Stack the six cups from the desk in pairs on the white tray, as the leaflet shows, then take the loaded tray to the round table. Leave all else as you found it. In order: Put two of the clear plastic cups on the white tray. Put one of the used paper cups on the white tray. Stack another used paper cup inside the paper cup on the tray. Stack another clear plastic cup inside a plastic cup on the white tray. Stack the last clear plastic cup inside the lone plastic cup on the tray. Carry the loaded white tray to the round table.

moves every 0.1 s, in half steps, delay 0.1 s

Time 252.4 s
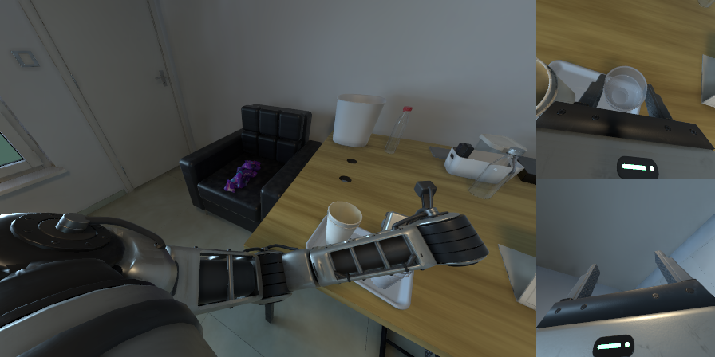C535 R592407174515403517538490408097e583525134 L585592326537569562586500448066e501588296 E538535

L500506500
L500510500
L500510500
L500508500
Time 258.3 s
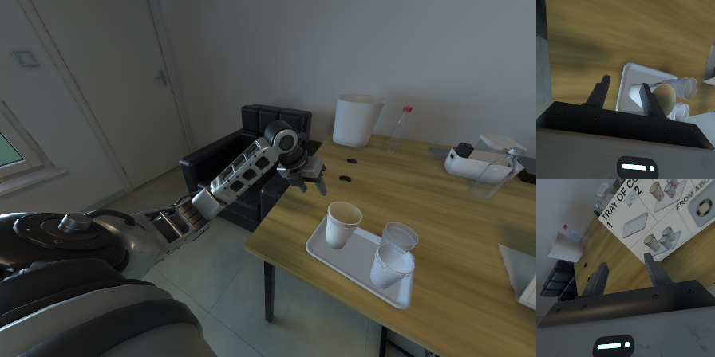C535 R633552274549552570552547429063e614543167 L534586356550585514574466441053e453582324 E538535

R465574540488482522500 L486526498486506498500
R461572537488480522497 L488526496484506498497
R460570535488480520500 L492526496484506498500
R458570533488480520497 L494526494484506498497
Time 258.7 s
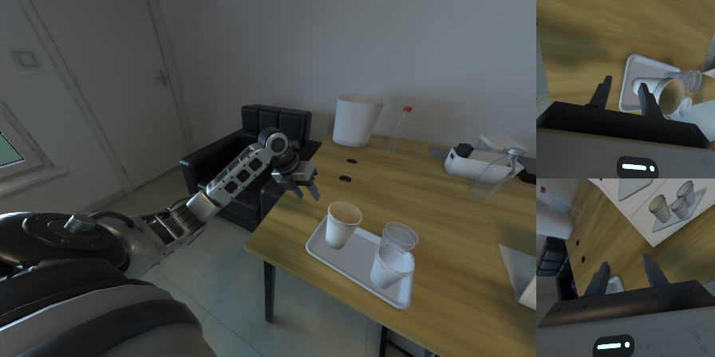C535 R625568283528566570555549432057e616550176 L532592355552585502570458442047e451583322 E538535

R456570533488478522500 L496524494486506496500
R454566533488478522497 L498522494486506496497
R454562531490478522500 L500522494484506498500
R456560529490478520497 L500522494484506500497
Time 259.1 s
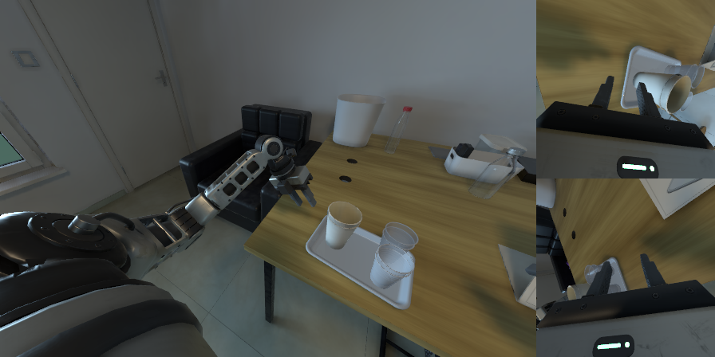C535 R615583290505575566557552437051e616557185 L531597354554583490567450445041e450585321 E538535

R458558527490478520500 L502520494486506498500
R458554527490476522497 L506520492486506498497
R460548525492476522500 L508522490484506498500
R462544523494478520497 L508520490484506498497
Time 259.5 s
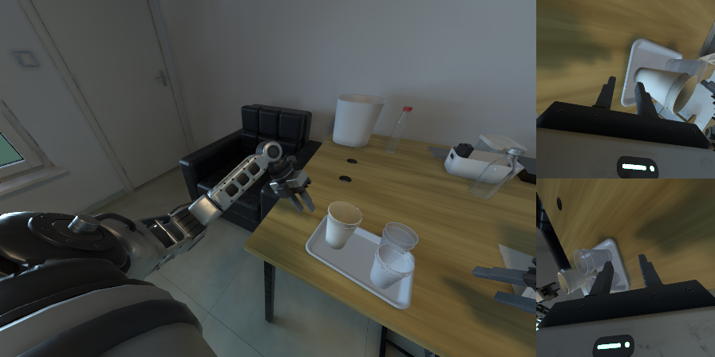C535 R606596297481578559559557443045e615564194 L532602352555581477563443448035e453586320 E538535

R462544523492476520500 L506520488484506498500
R462540521492476522497e489518548 L508520488486506498497
R464534520494478520500 L510520488486506498500
R470526514496482516497 L510516490488506498497
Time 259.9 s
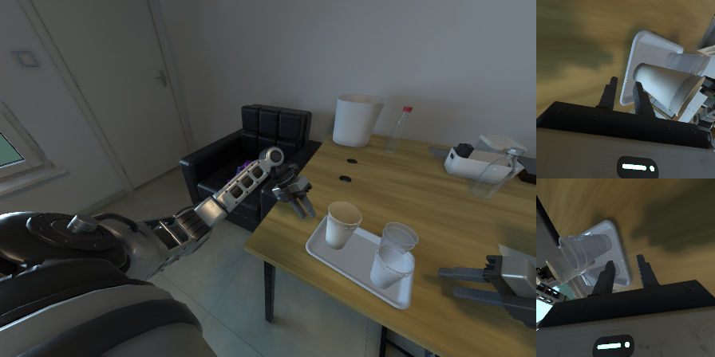C535 R598605302459577549559564451039e613569204 L533607350555576465560436452029e456586320 E538535

R476518510496484514500 L508514492490504498500
R484514506496488510497 L506510494492502500497
R490508504498494506500 L504506496496502500500
R496504502500498504497 L502502498498500500497
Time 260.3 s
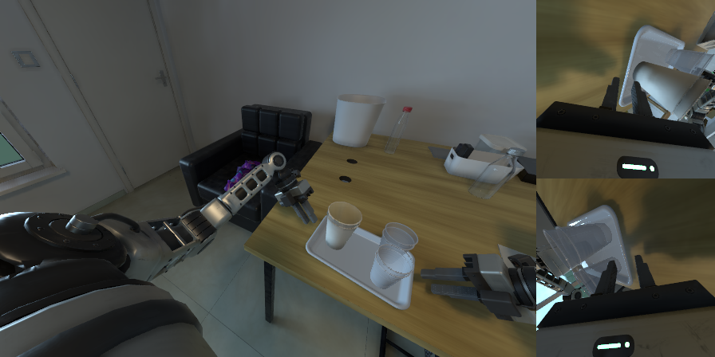C535 R593609304447573542558568455033e611571210 L535609348554573458558432455023e458587320 E538535

L500500500500500500500
R500500500500500500497 L500500500500500500497
hold
R500500500500500498497
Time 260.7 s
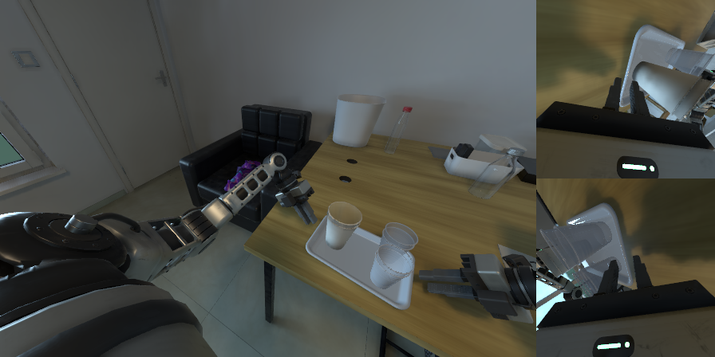C535 R592610304445573542557569456027e611571210 L535609348554573458558432456017e458587320 E538535

hold
R500500500500500500497
L498500498
R500500500500500500497
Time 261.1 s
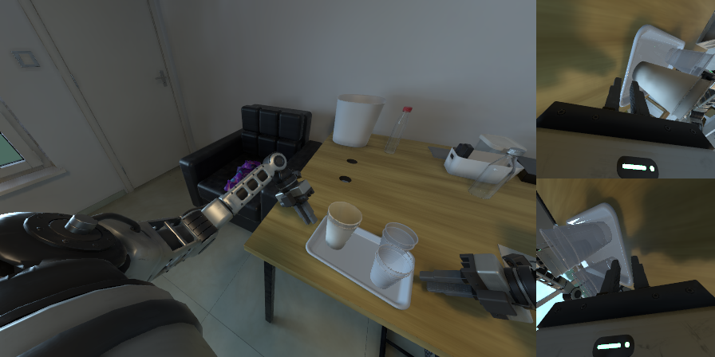C535 R592610304446573542558568456021e611571210 L535609348554573458558432456017e458587320 E538535

L500500500
hold
R500498500
R502492500498500498500
R504482502496500494500
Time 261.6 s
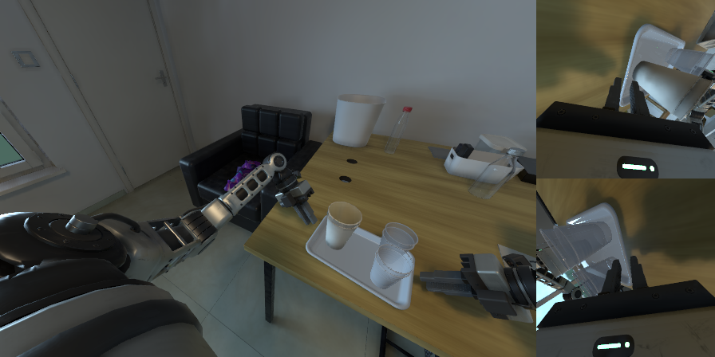C535 R592609304446573542558568455018e611571210 L535609348554573458558432456017e458587320 E538535

R506470504492500490503
R508460504488500486507
R508452506486500482500
R510446510484500480508
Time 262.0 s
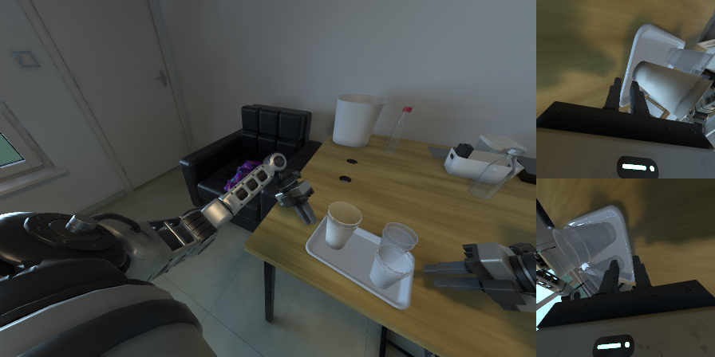C535 R594602305453580536564559451025e613565215 L535609348554573458558432456017e458587320 E538535

R510450514482500478500
R510458514482500476509
R502466518482500476500
R494470526482500476508
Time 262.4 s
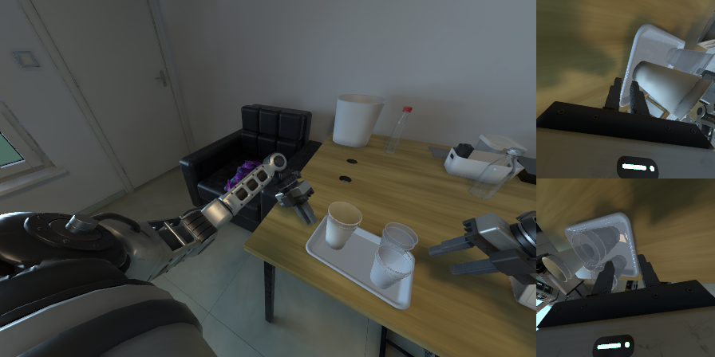C535 R596592308468591525572541444042e613556225 L535609348554573458558432456017e458587320 E538535

R482474536480500476500
R471476542480500476508
R465480544482500476500
R463486543482500476500
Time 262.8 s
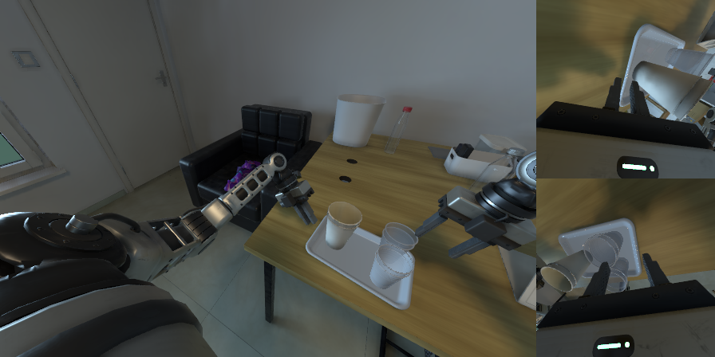C535 R591586316486598511578518440058e605547242 L535609348554573458558432456017e458587320 E538535

R470500536486500482500
R476512528492500488500
R484518518494500492500
R488518514496498494500
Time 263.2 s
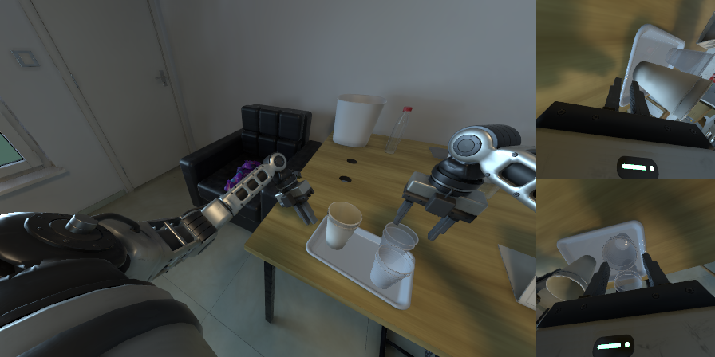C535 R585587323498600501579502439058e596544253 L535609348554573458558432456017e458587320 E538535

R494512508
R498506502
hold
hold
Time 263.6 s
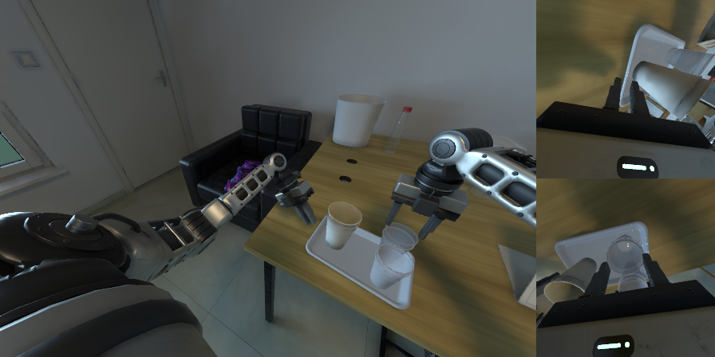C535 R584589325500600500580500439058e595544254 L535609348554573458558432456017e458587320 E538535

hold
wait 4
R498504500
R498508498
R498512498
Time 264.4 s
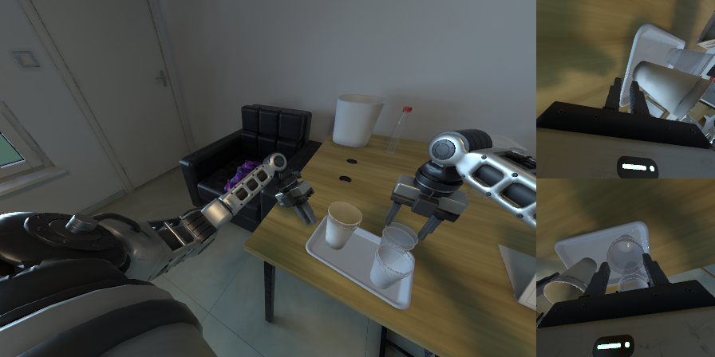C535 R584590324500600500580500439058e595545254 L535609348554573458558432456017e458587320 E538535

R500512500
R502510500
R502506498
hold
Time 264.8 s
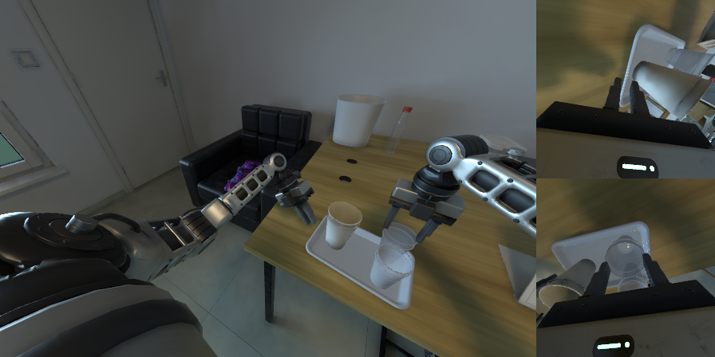C535 R584592324500600500580500439058e595546254 L535609348554573458558432456017e458587320 E538535

R500502500
R500504500
R500504500
R500506500
R500500500
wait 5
R500490498
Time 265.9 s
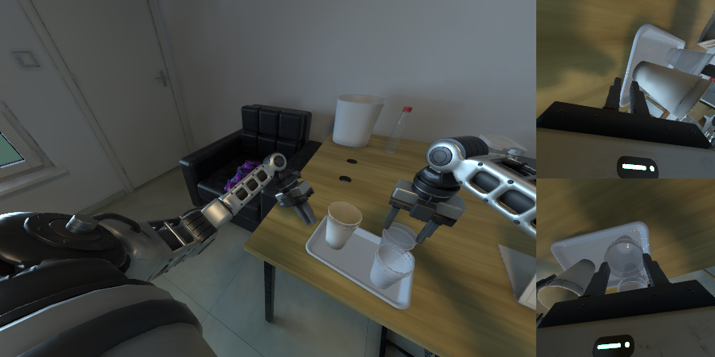C535 R584592324500600500580500439058e595546254 L535609348554573458558432456017e458587320 E538535

R502480496502500502500
R506476494504500504500
R510478488504500508497
R518490480510500514496
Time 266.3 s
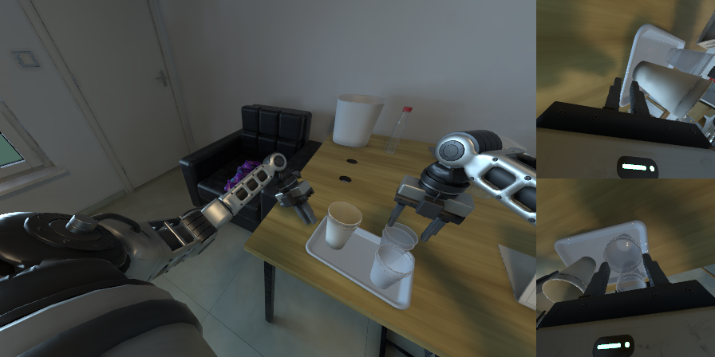C535 R585587323497600502579504439055e598545251 L535609348554573458558432456017e458587320 E538535

R528502470516500520500
R537508459518502522497
R539510455518502524500
R535516456516500524497
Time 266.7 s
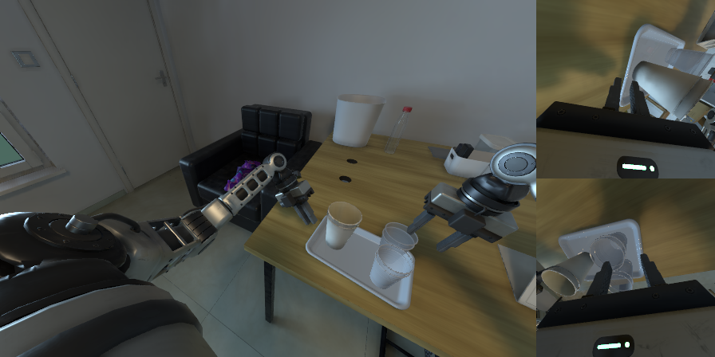C535 R592588314481597515577525441051e609552236 L535609348554573458558431456017e458587320 E538535

R527520460516498524500
R512524468518500524497
R500532478518500524500 L500500500500500500497
R492542482518500522497 L502502498500500500496
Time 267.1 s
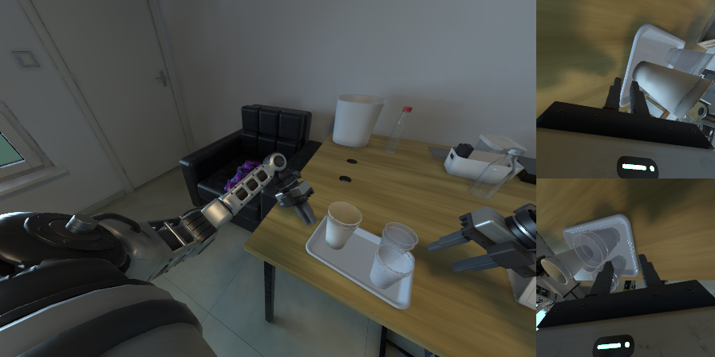C535 R595594307463589528570546446045e613560221 L535609348554573458558432456014e458587320 E538535

R492552482518500522500 L502504498
R492558484518500524497 L504506496
R492558488516500522500 L504506498
R490548496512500516497 L504506498
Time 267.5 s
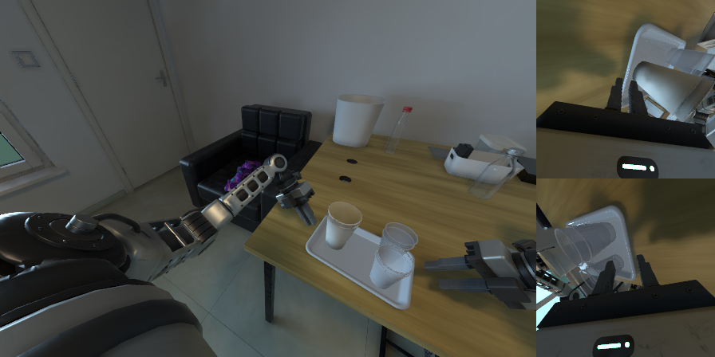C535 R594606304449577539561564453039e611570211 L536611347554573458558432456013e458587319 E538535

R488536502508500510500 L504504498
R488524508502500504497 L504504498500500500505
R488516510 L504504498
R492508506500500500497 L502504498500500500497
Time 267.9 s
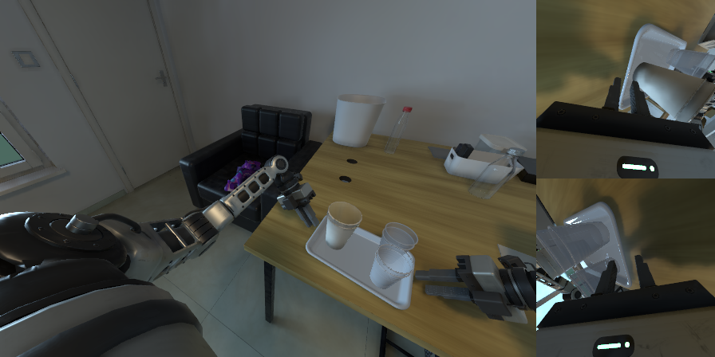C535 R591612305445573541558568455033e609574211 L537611347554573458558431456018e459587319 E538535

Re504496498
R500500500500500500497
hold
R500500500500500500497
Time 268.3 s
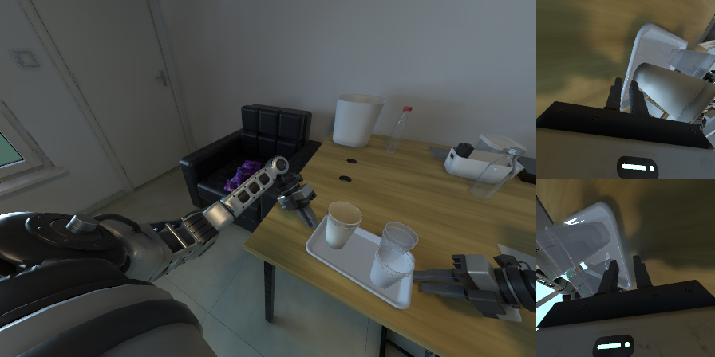C535 R591612305445573541558568456027e609573211 L537612347554573458558431456015e459587319 E538535

hold
R500500500500500500497
hold
R500500500500500500497
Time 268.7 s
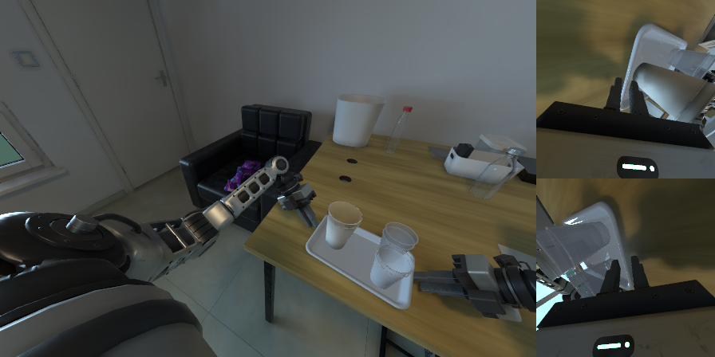C535 R591612305445573541558568456021e609573211 L537611347554573458558431456015e459587319 E538535

hold
R500500500500500500495 L500500500500500500496
R498502500 L502502498
L504506496
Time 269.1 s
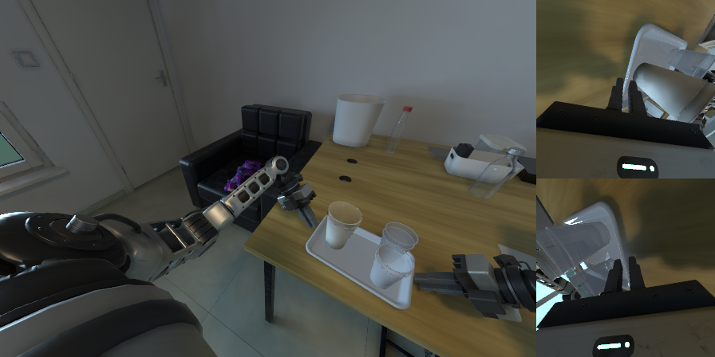C535 R591612305445573541558568456013e609573211 L537612347554573458558431456011e459588319 E538535

R496504502 L506508494
R494506504 L508508496
R494508506 L508508496
R494506506500500500503 L506506494
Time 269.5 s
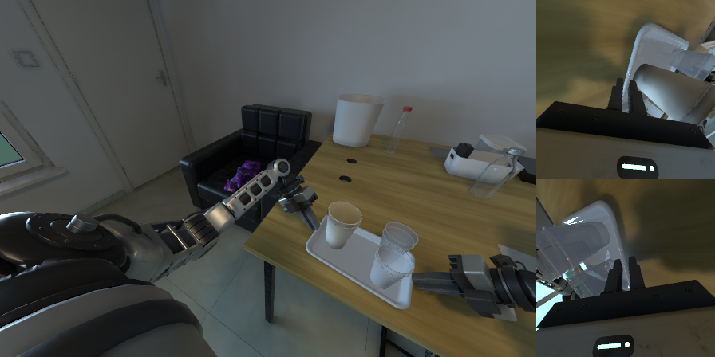C535 R590614306445573541558568456013e609574212 L538613346554573458558432456011e459588318 E538535

R494506504 L504508494
R494506504500500500495 L504508496
R496506504 L504506496
R500500500 L500500500
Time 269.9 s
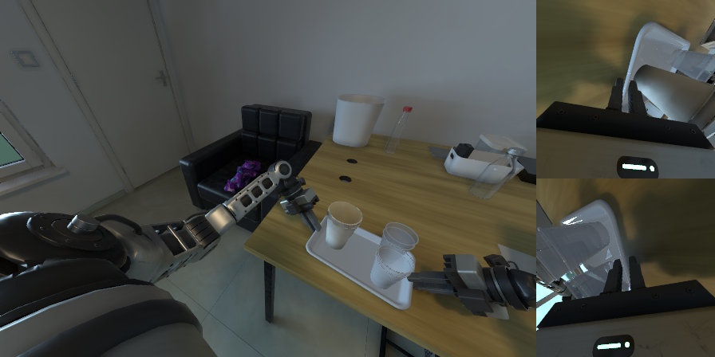C535 R588615307445573541558568456011e608574213 L539614345554573458558431456011e460589318 E538535

hold
hold
R502498500
hold
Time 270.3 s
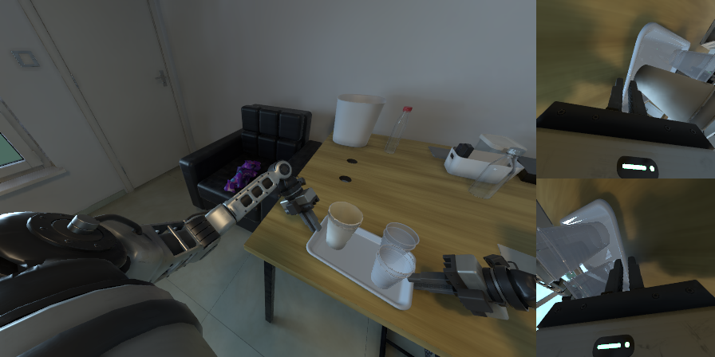C535 R589615307445573541558568456011e608574213 L539614345554573458558431456011e460589318 E538535

hold
R500500500500500500511 L500500500500500500511
R500500500498500496500 L500500500502500504500
R498500502496502492500 L500500500506500506500
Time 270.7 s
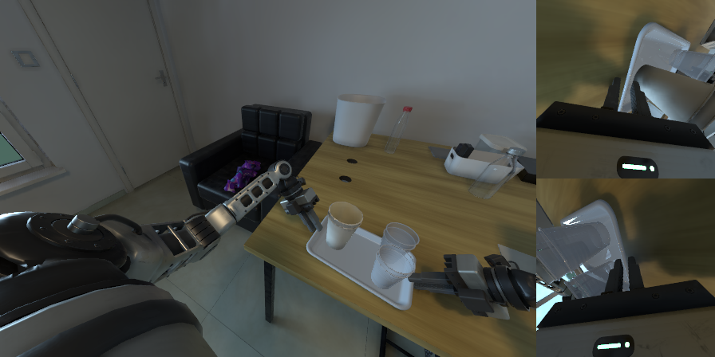C535 R589614307446574541559567455022e608574213 L539614345553574458559432455022e460588318 E538535

R498502502492502490500 L502500500508500510500
R498502500490500488500 L502500500510500512500
R498500500492500488500 L502500500510500512500
R498500500494500490500 L500500500508500508500
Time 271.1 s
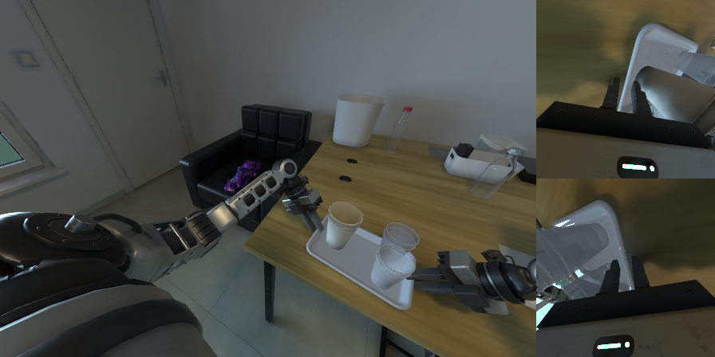C535 R588615307453580537564559451022e609572215 L539614345547581464564441451022e461587319 E538535

R498502502496500494500 L502500498504500506500
R498502504496500496500 L502502498502500504500
R498502502496500496500 L502502498504500504500
R498502502 L502502498
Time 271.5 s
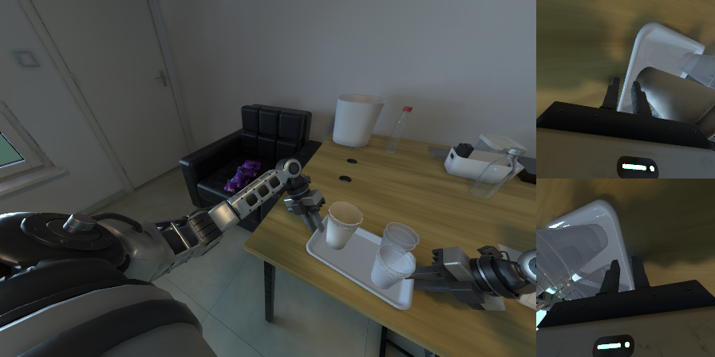C535 R588615307457583534566555449022e609571217 L540615344544583466566445449022e461587319 E538535

R498502500498500498500 L502502498502500502500
hold
L500500500
hold
R500502500500500500497 L500500500500500500497
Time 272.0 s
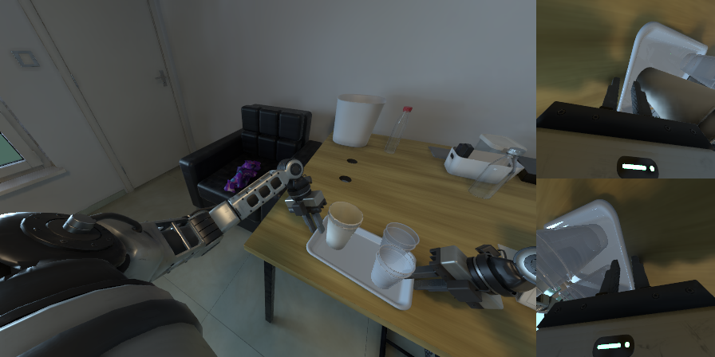C535 R588615307458584533567554448022e609571217 L540615344543584467567446449022e461587319 E538535

L498500502
R502502498500500500495 L498500502500500500497
L498502502
L496502502500500500497
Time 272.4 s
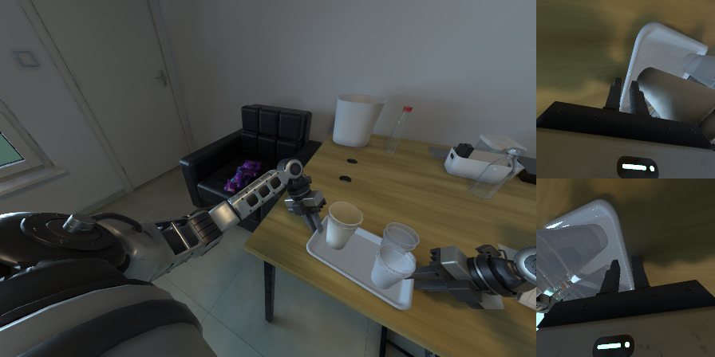C535 R588615307457584534566554449021e609571217 L540615344543584467567446449016e461587319 E538535

R504504496
R502502498500500500495 L498502502500500500497
R504502498 L498502502
R502502500500500500497 L500500500
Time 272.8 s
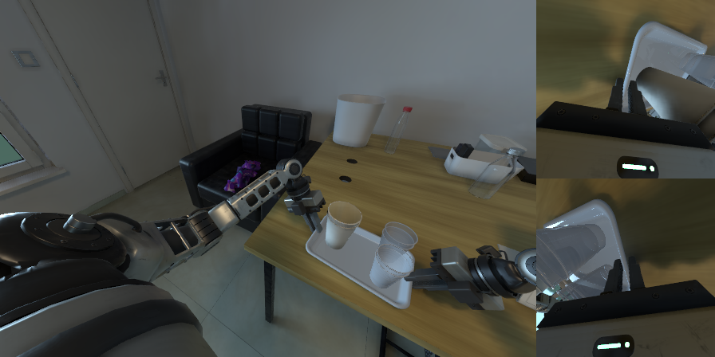C535 R588615307457584534566555449012e609571217 L540615345544584467566445449011e461587319 E538535

hold
R502502498
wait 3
R502502498498500500497 L500502502500500500497
L500502502500500500505
